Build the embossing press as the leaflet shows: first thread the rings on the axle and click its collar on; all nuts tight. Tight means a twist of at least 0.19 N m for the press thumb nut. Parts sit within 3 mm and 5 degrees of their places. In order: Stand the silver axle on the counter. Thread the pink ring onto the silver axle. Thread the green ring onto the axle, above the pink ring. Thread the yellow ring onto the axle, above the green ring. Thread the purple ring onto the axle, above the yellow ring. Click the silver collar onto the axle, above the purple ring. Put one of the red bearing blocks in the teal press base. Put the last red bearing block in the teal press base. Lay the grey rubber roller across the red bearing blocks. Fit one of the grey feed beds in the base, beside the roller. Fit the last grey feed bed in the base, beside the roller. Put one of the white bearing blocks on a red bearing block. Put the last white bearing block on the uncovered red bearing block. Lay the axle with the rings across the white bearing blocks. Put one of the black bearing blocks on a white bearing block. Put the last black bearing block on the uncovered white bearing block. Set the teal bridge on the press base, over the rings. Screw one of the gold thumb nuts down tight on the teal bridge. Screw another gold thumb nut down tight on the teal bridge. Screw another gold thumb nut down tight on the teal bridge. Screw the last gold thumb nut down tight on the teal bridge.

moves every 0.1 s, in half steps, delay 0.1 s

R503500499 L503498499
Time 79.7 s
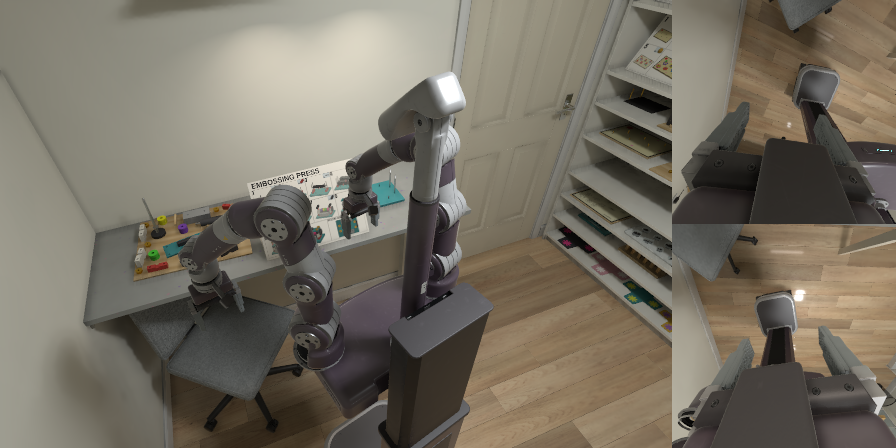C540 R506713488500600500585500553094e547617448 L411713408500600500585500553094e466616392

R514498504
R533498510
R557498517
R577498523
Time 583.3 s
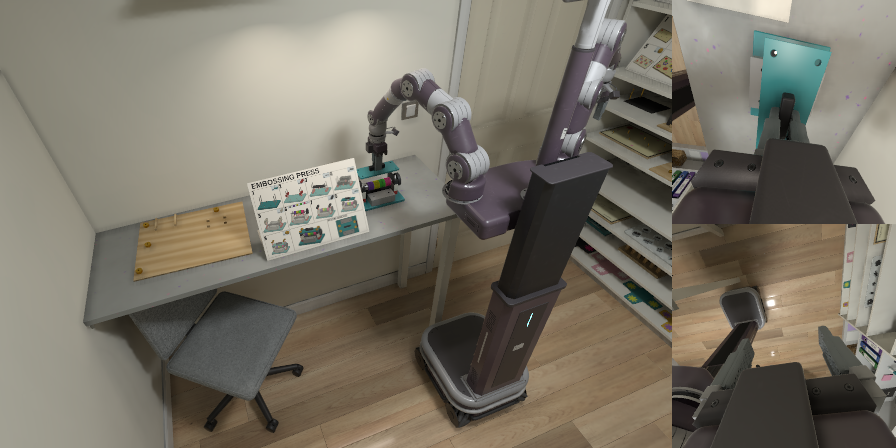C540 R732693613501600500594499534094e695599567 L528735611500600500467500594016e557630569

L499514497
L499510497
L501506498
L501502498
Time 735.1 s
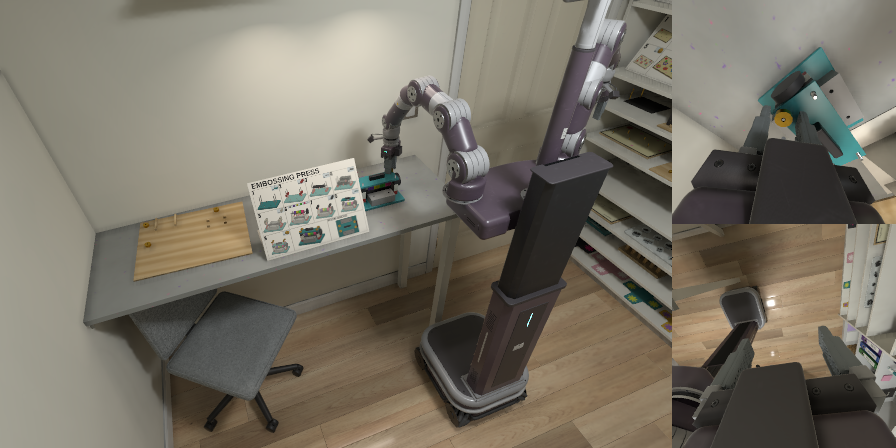C540 R732693614500600500594500534094e694599568 L544746623501600499454499411038e564639579

L501498496500440500500
L499500497500440500500
L498500499500440500500
L500498500500440500500
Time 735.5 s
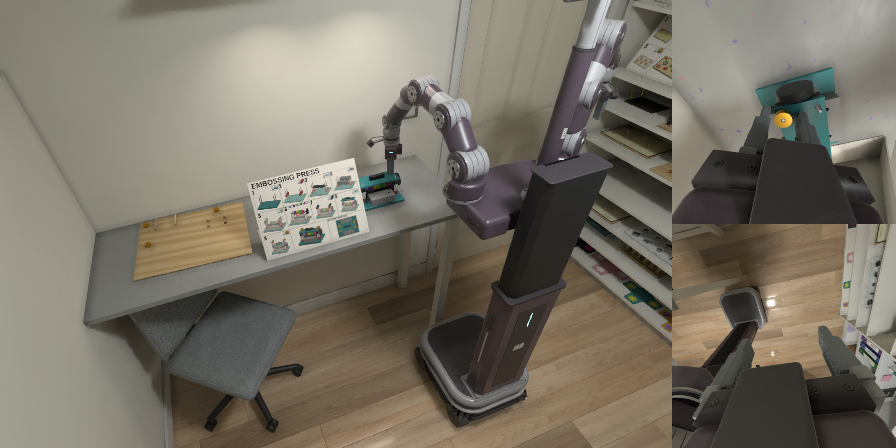C540 R732693614500600500594500534094e694599568 L544746623502600499498499400038e563639579

L501498498500440500500
L499498496500440500500
L499498496500440500500
L501498498500440500500
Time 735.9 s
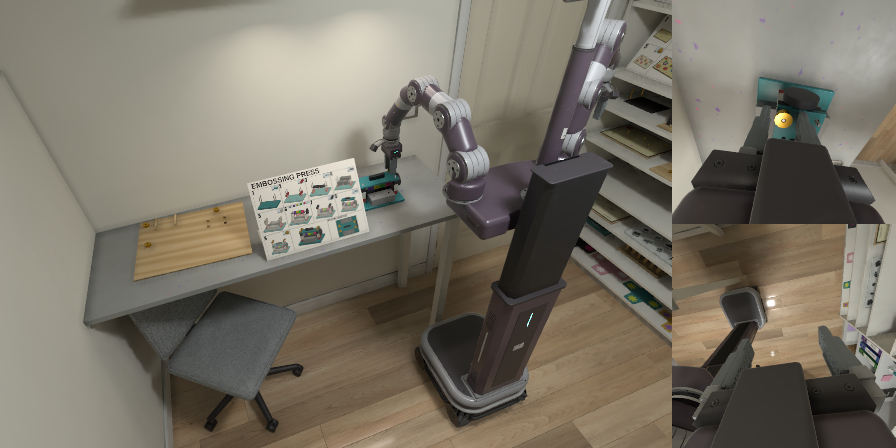C540 R732693614500600500594500534094e694599568 L544746623502600500543499410038e563639578

L501498498498440499500
L499498497498440499500
L498498499500440500500
L499498497500440500500
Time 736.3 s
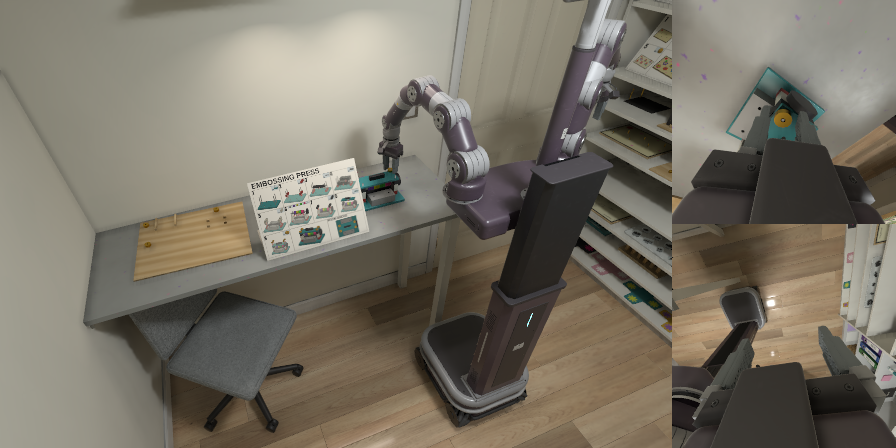C540 R732693614500600500594500534094e694599568 L544746623502600500579499439038e563639578

L501498498500440500500
L501500498500440500500
L499500497500440500500
L499498497500440500500
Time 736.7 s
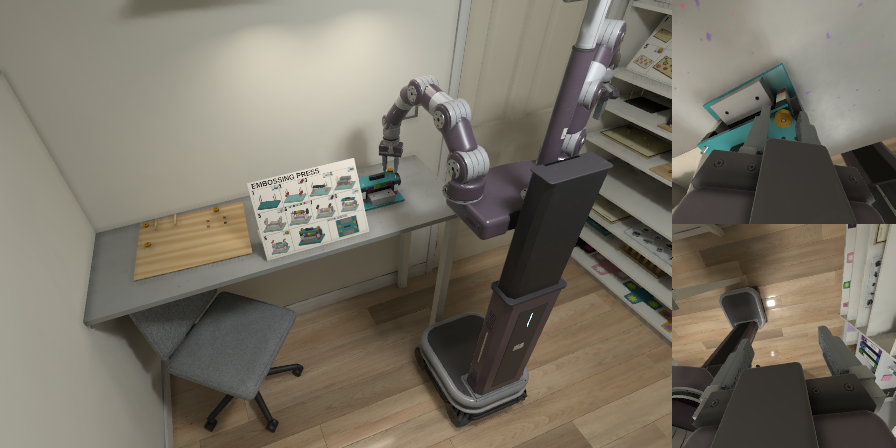C540 R732693613500600500594500534094e694599568 L544746623501600501598499481038e563639578

L501498498500440500500
L501498498500440500500
L499498497498440499500
L499498497498440499500
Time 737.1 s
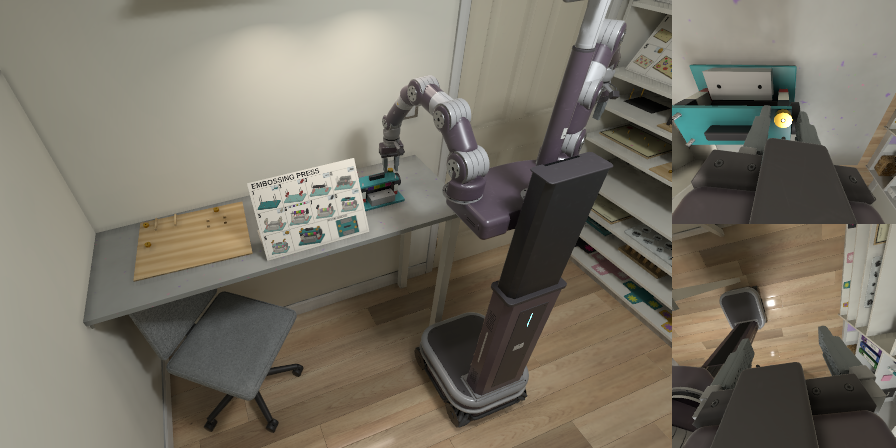C540 R732693614500600500594500534094e694599568 L544746623501600501596499527038e564639578

L499498497500440500500
L501498498500440500500
L501498496500440500500
L499498497500440500500
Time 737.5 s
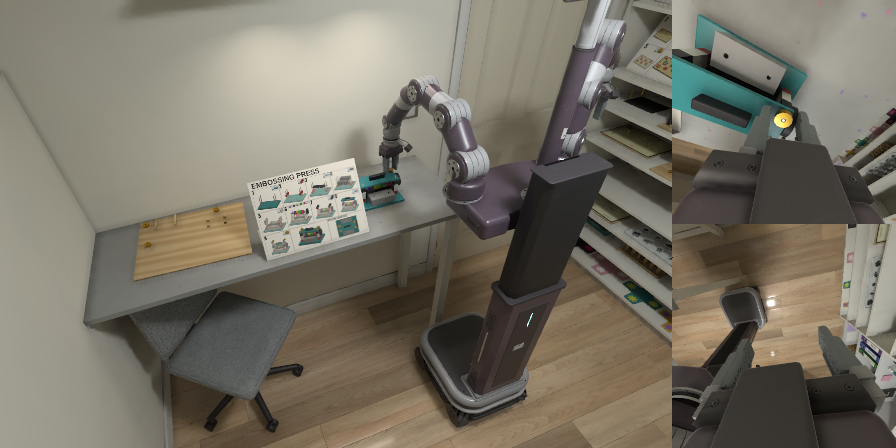C540 R732693614500600500594500534094e694599568 L544746623501600500574499568038e564639578

L499498497500454500500
L501500498500480500500
hold
hold
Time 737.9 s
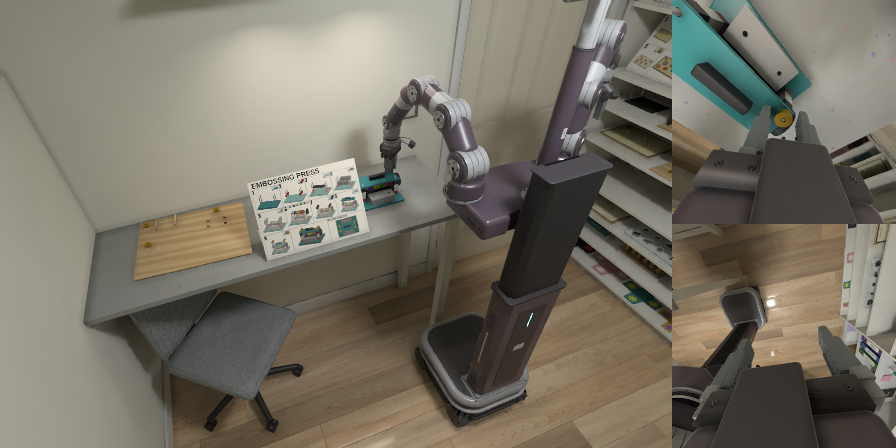C540 R732693614500600500594500534094e694599568 L544746623501600500553499585038e564639579

hold
L499498496
hold
L499498497
hold
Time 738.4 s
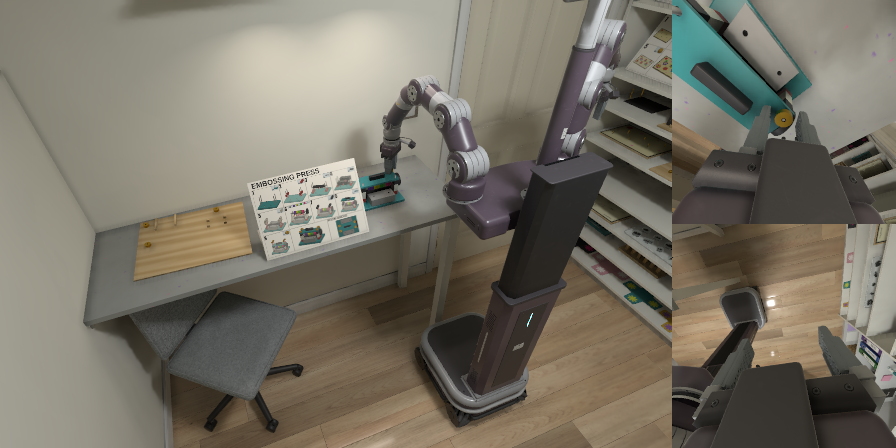C540 R732693614500600500594500534094e694599568 L544746623501600500554499584038e564639578

hold
L501498498500500500497
hold
L499498497500500500497
hold
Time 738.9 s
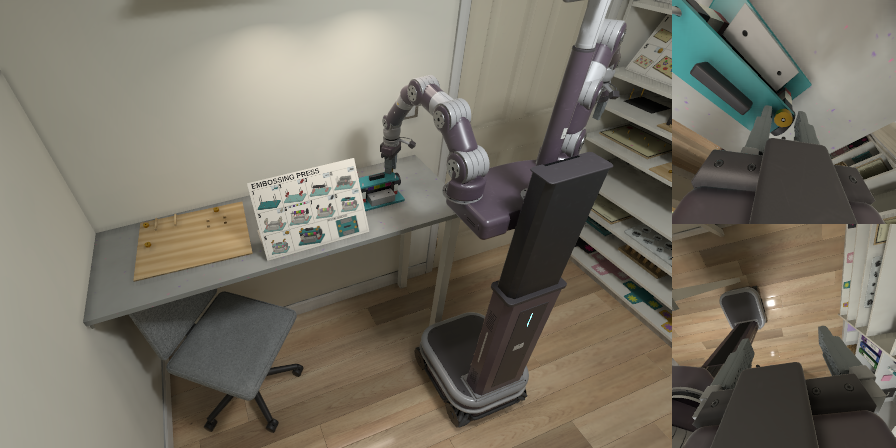C540 R732693614500600500594500534094e694599568 L544746623501600500554500584032e564639578

L499498497500500500497
hold
L501498498502500501497
hold
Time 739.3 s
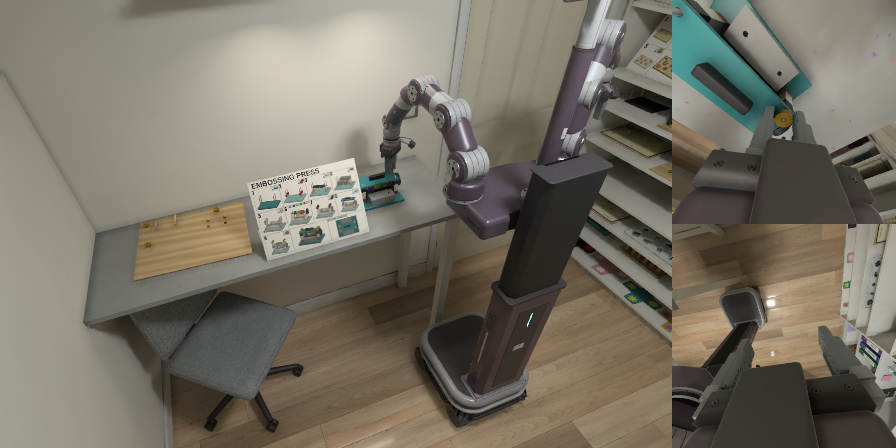C540 R732693614500600500594500534094e694599568 L544746623500600501554499584026e564639578

L501500496500500500497
L499500496
L501500498500500500497
hold
L501500498500498500497
L499500497500498500497
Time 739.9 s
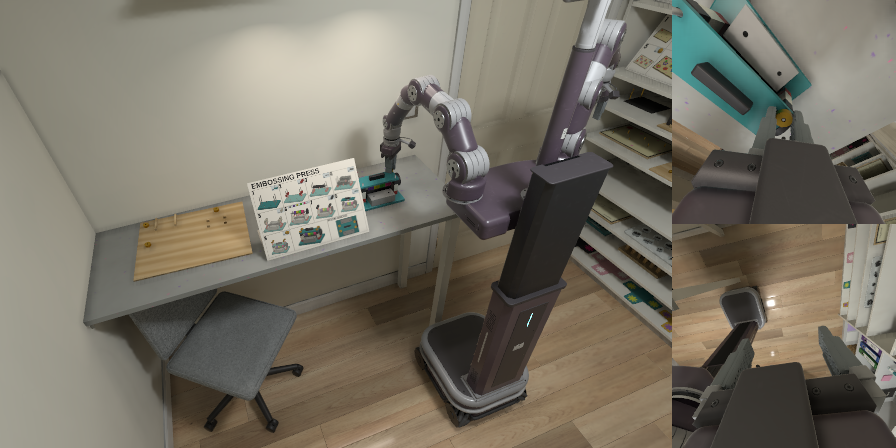C540 R732693613500600500594500534094e694599568 L544746623500600501553499585024e564639578

L499500497500500500500
hold
L499498497500500500497
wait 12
L499498497500518500500
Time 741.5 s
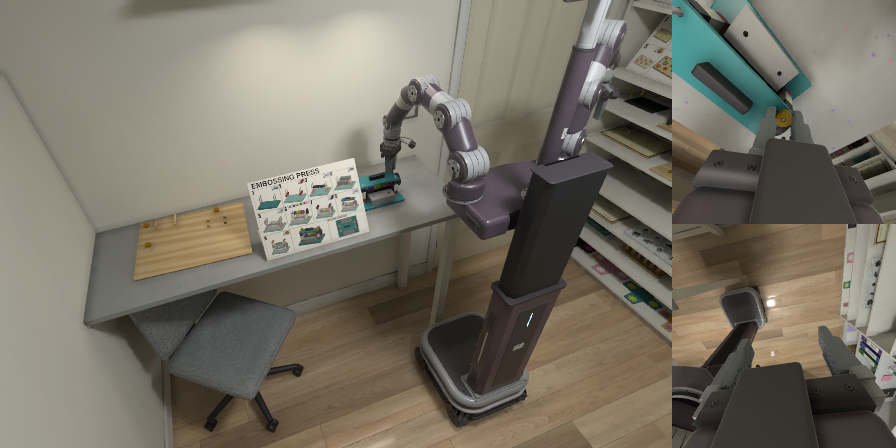C540 R732693614500600500594500534094e694599568 L544746623500600500553500585024e564639578

L499498497500550500500
L501498498500570500500
L501498496501576498497
L501498496501578498500
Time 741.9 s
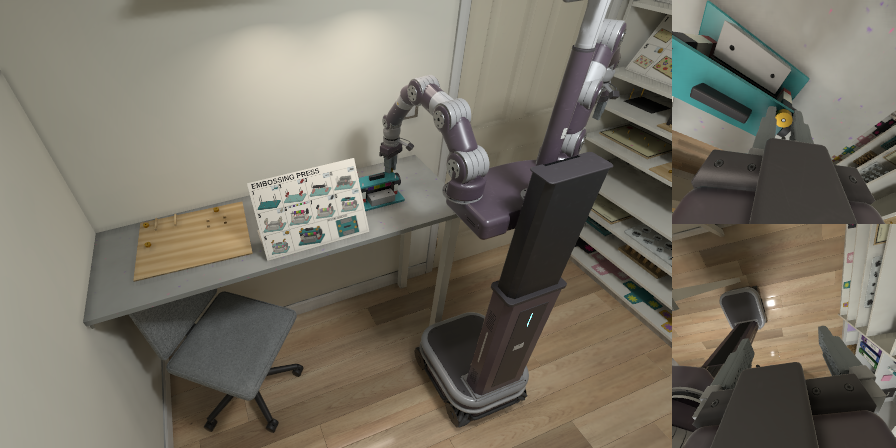C540 R732693614500600500594500534094e694599568 L544746623500600500582500558025e564639578

L499500497502580501506
L499500497502568501500
L501498498500544500500
L501498498500530500500
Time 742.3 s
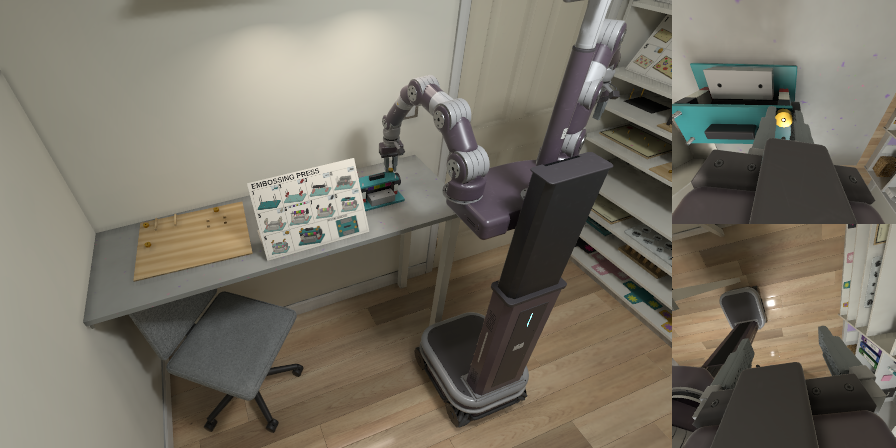C540 R732693614500600500594500534094e694599568 L544746623501600501600499508023e564639578

L501498498500526500506
L499498497500526500500
L499498497500526500500
L499498497500528500506
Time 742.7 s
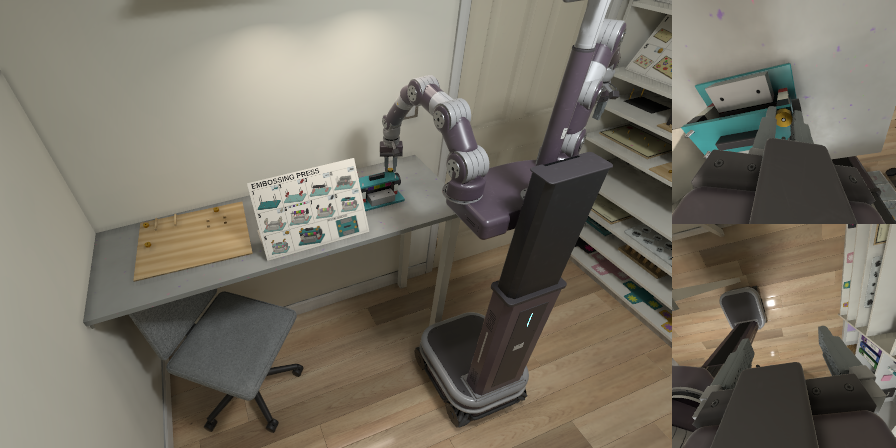C540 R732693614500600500594500534094e694599568 L544746623501600500599499489024e564639578

L499498497500528500500
L499498497503528499500
L499498497500490500506
hold
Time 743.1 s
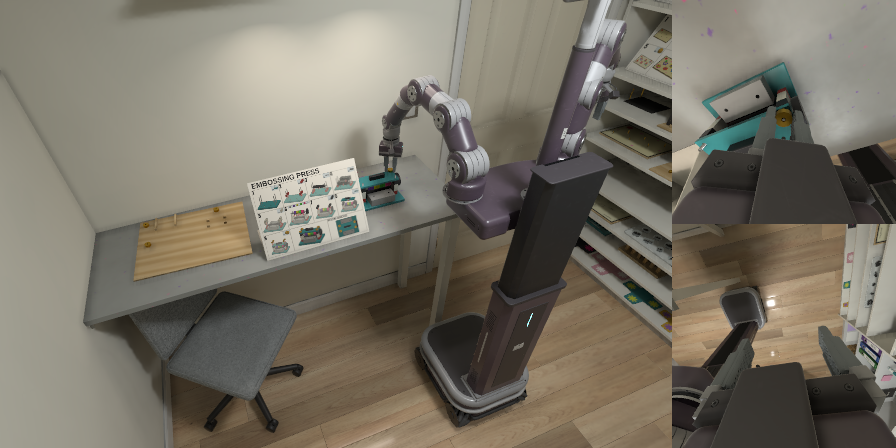C540 R732693614500600500594500534094e694599568 L544746623502600500596499472024e563639578

hold
hold
hold
L499498497500500500514
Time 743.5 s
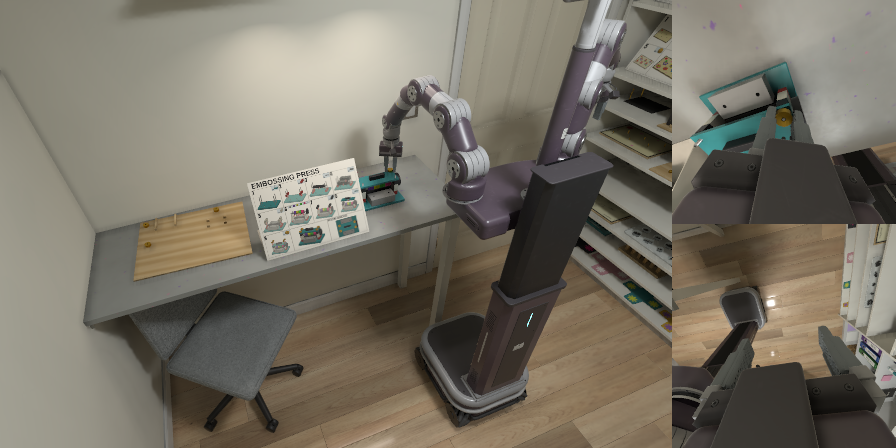C540 R732693614500600500594500534094e694599568 L544746623501600500598499480024e563639578

L499498497500500500513
hold
hold
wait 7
L501498498500486500500
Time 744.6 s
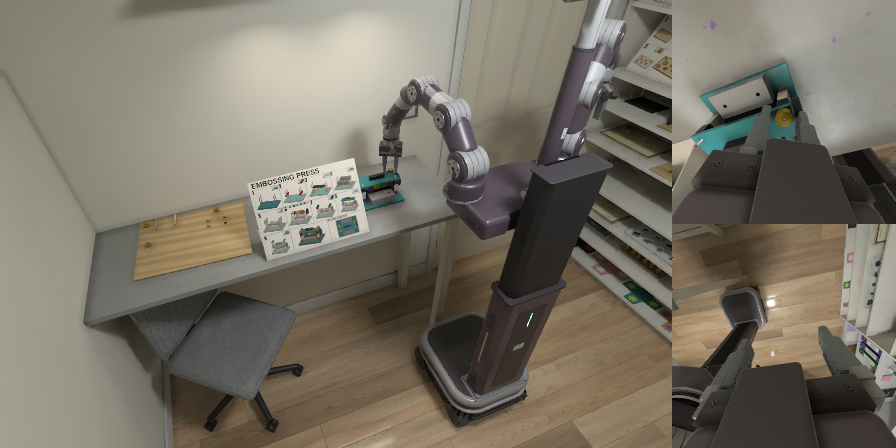C540 R732693614500600500594500534094e694599568 L544746623501600499598499480037e563639578

L501498498500462500500
L501500498500446500500
L501500498500440500500
L499498497500438500500
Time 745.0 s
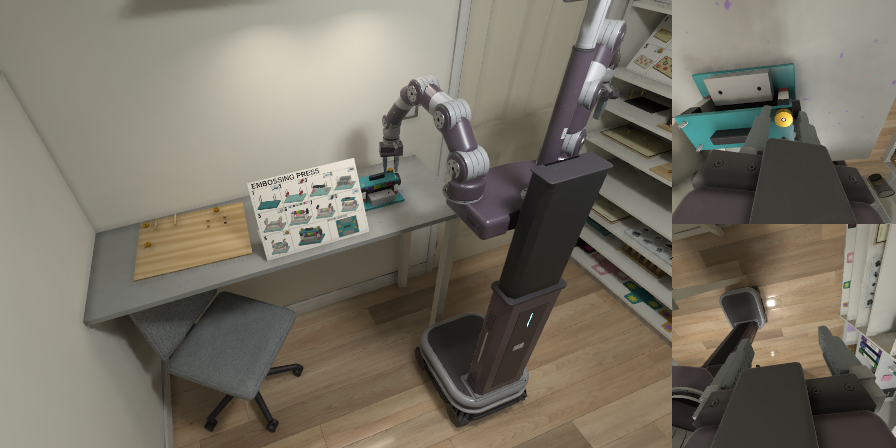C540 R732693614500600500594500534094e694599568 L544746623501600500599499517037e564639579

L499498497500440500500
L499498497500440500500
L501498498500440500500
L501498498500440500500
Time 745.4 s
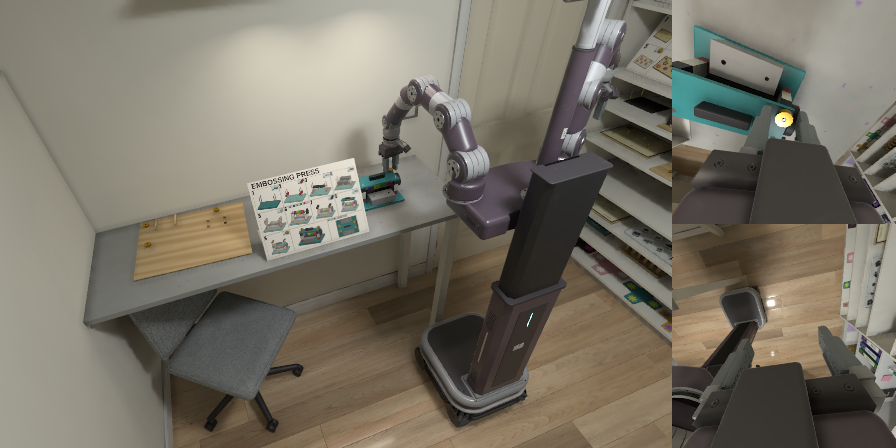C540 R732693614500600500594500534094e694599568 L544746623501600500580499559037e564639578

L501498498500454500500
L499498497500478500500
hold
hold
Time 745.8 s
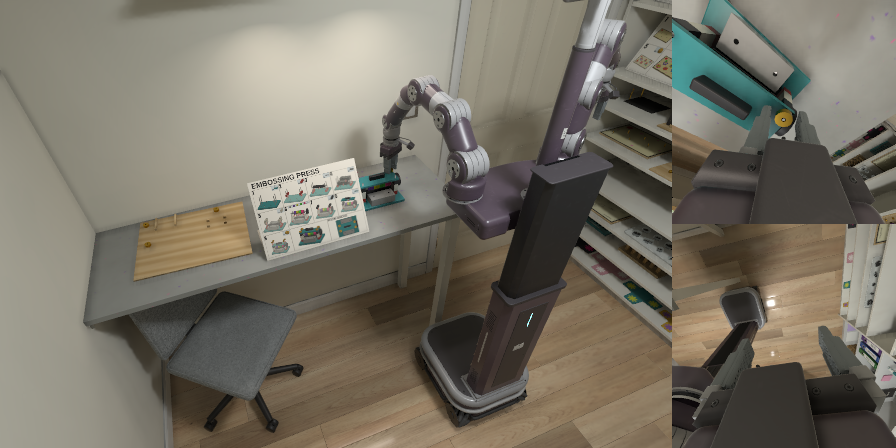C540 R732693614500600500594500534094e694599568 L544746623501600500566499575037e564639578

hold
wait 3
L501498498500500500497
hold
L501500498500500500497
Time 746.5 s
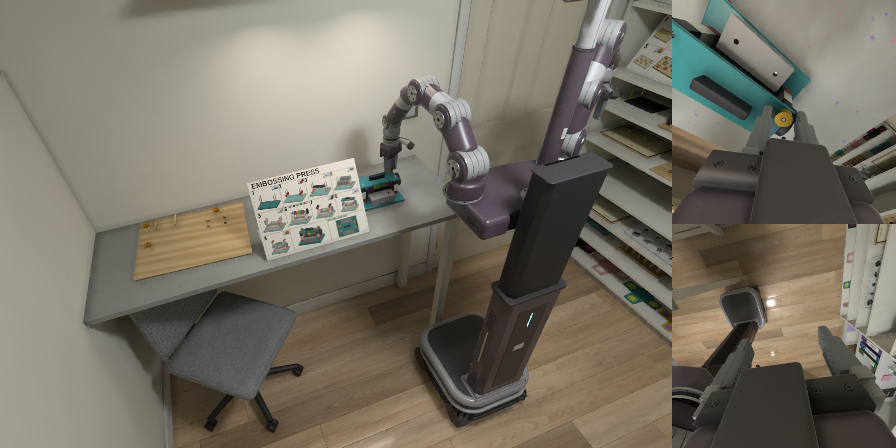C540 R732693614500600500594500534094e694599568 L544746623501600500566500575034e564639578

hold
L499498497500500500497
hold
L499498497502500501497
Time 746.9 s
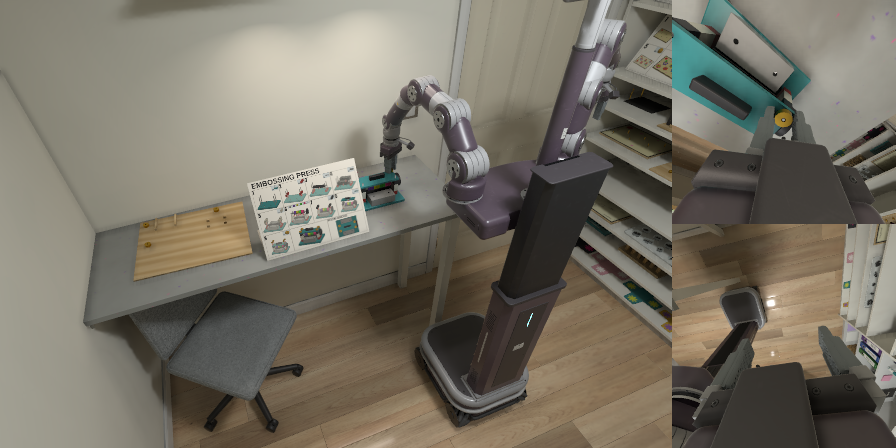C540 R732693614500600500594500534094e694599568 L544746623501600500566500575028e564639579

hold
L501498498500500500497
hold
L501498498500500500497
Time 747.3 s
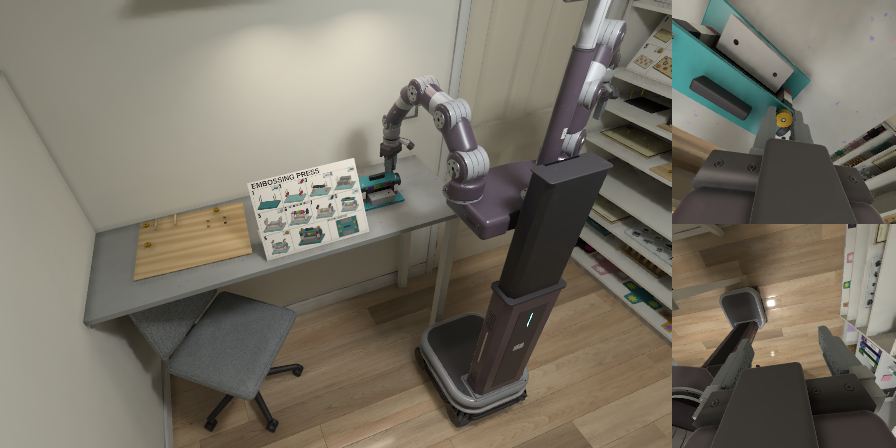C540 R732693613501600500594500534094e694599568 L544746623501600500566500575023e564639578

hold
L501498498500500500497
L501498498500500500497
hold
L501498498500500500497
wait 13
L499498497500506500500
L501498498500514500500
L501498498500520500500
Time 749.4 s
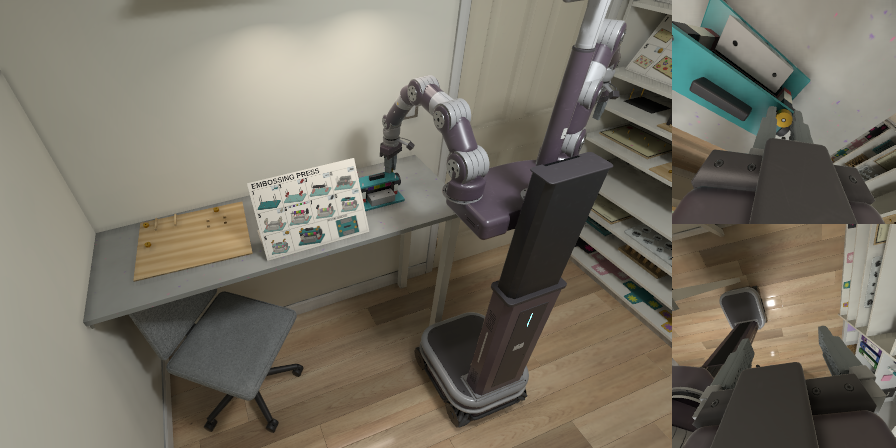C540 R732693614500600500594500534094e694599568 L544746623501600500570500572023e564639579

L499498497501522498500
L499498497501522498500
L499498497500522500500
L501498498500520500500
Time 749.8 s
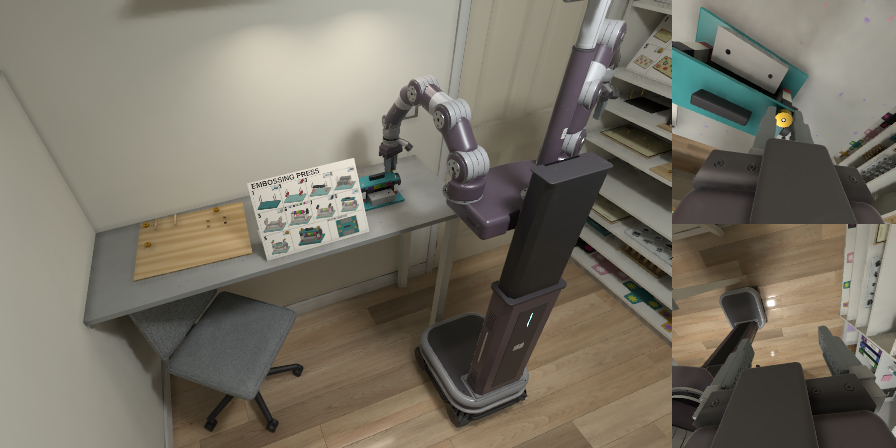C540 R732693614500600500594500534094e694599568 L544746623501600500580499560024e563639579

L501498498502514501500
L499498497502510501500
L499498497500508500500
L501498498500508500500
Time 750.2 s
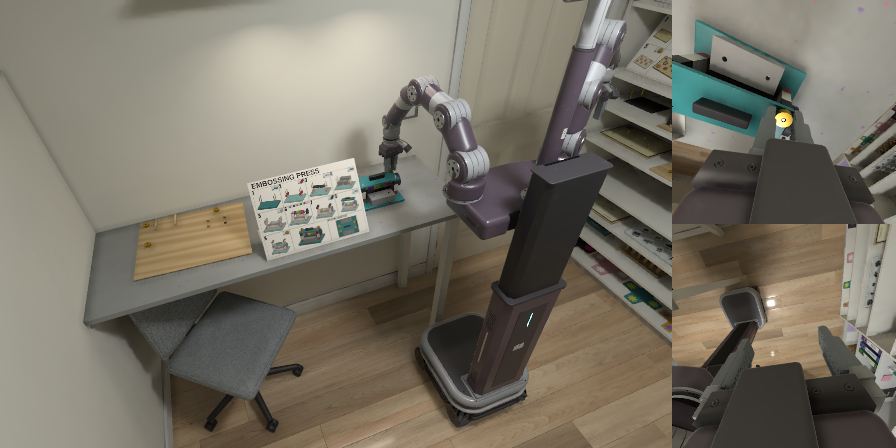C540 R732693614500600500594500534094e694599568 L544746623501600500585499553024e563639578

L501498498500508500500
L501498498500508500500
L499498497500508500500
L499498497500508500500
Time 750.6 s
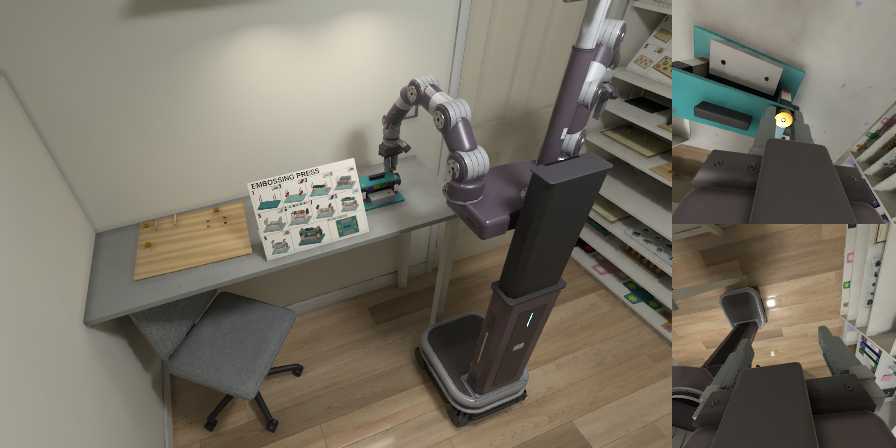C540 R732693614500600500594500534094e694599568 L544746623501600500587499549024e564639579

L501498498500498500500
hold
hold
hold
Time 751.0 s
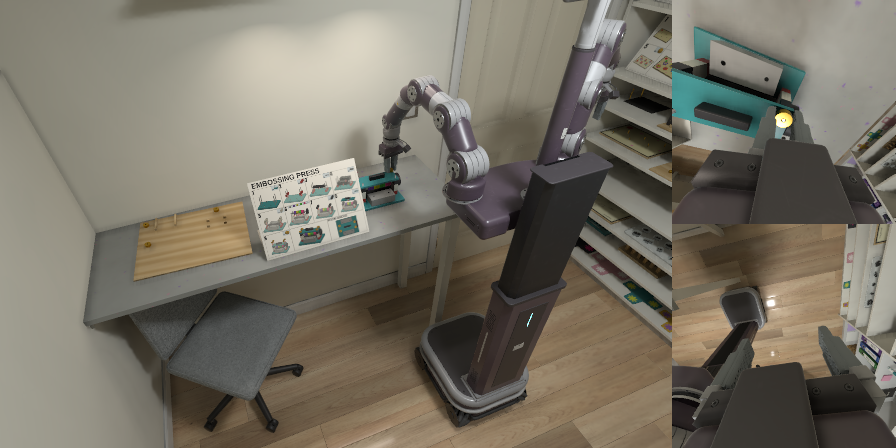C540 R732693614501600500594500534094e694599568 L544746623501600500587499549024e564639579

hold
L501498498500500500514
L501498498500500500513
hold
hold
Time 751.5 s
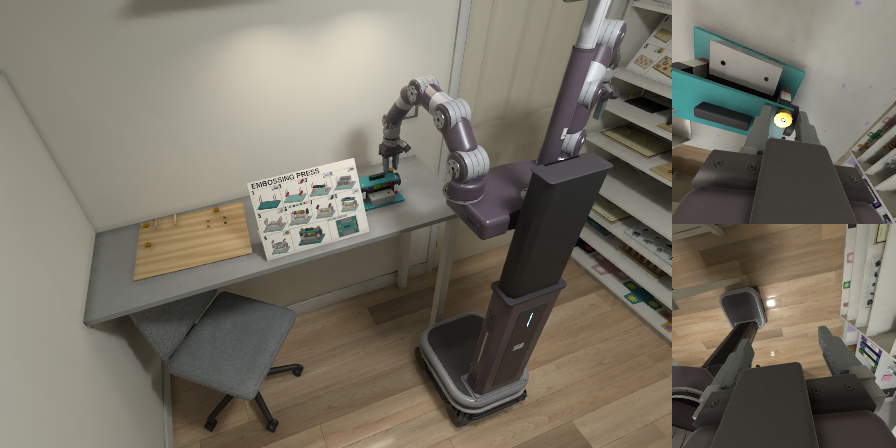C540 R732693614500600500594500534094e694599568 L544746623501600499587500549037e564639579

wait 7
L499498497500486500500
L499498497500462500500
L499498496500446500500
L499498496500454500500
